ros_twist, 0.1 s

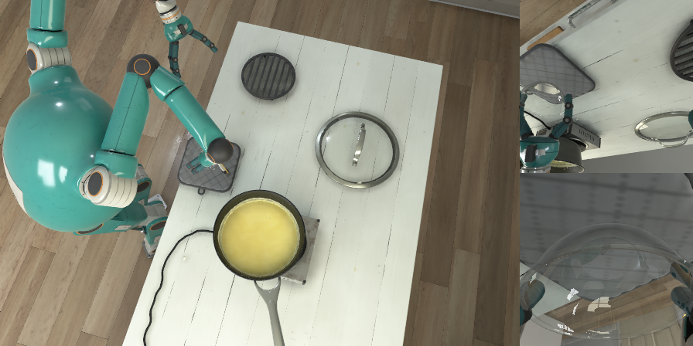R 343 -183 69, -9 42 -91, -98 -21 0, 100, tips 0 -58 146, 12 58 147, -12 60 146. L 448 59 225, 9 -52 -85, 98 18 0, 126, tips 0 75 146, 12 -74 147, -12 -74 147. Camera 222 -761 1386, 17 31 -93, 87 -50 -1

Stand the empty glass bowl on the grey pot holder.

right_twist: {linear: {x: -0.005, y: -0.002, z: -0.060}, angular: {x: 0.00, y: 0.00, z: 0.00}}
right_gripper: {position: 0.085}
right_thumb: {thumb_x: 0.000, thumb_y: 0.000, thumb_z: 0.000}
right_index: {index_x: 0.000, index_y: 0.000, index_z: 0.000}
right_middle: {middle_x: 0.000, middle_y: 0.000, middle_z: 0.000}
left_twist: {linear: {x: 0.000, y: 0.000, z: 0.000}, angular: {x: 0.00, y: 0.00, z: 0.00}}
left_gripper: {position: 0.126}
left_thumb: {thumb_x: 0.000, thumb_y: 0.000, thumb_z: 0.000}
left_index: {index_x: 0.000, index_y: 0.000, index_z: 0.000}
left_middle: {middle_x: 0.000, middle_y: 0.000, middle_z: 0.000}
